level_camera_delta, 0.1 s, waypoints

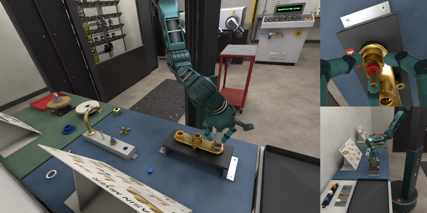R 169 449 423, 0 100 0, -98 0 -21, 37, tips 0 -27 152, 23 13 152, -23 14 152. Base. Camera 568, -6 54 84, 99 10 0

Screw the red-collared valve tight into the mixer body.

R500500500500500500489t500507500i494496500m507496500 B500500500
